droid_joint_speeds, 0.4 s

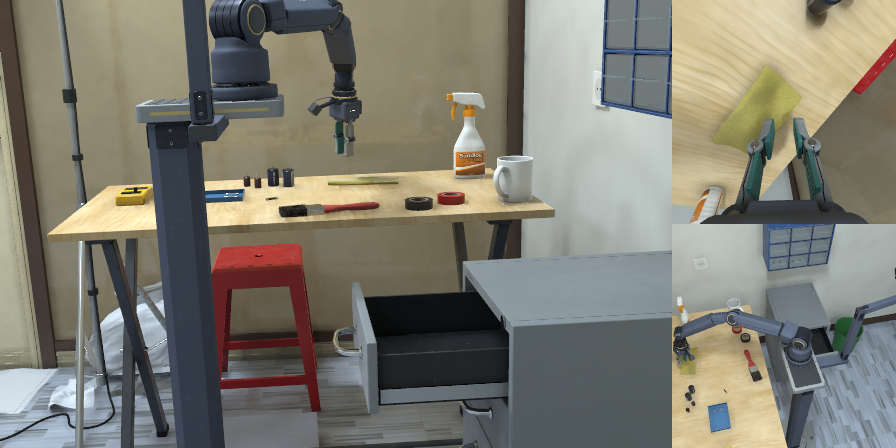R joints -56 82 33 43 -35 55 46, 331 576 807, -2 14 -99, -54 83 13, 24. Camera 206 -1477 1090, 5 97 -23, 100 -6 -4

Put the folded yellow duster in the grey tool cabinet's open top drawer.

[-0.07, 0.03, 0.15, -0.03, -0.21, 0.23, -0.88, 0.69]
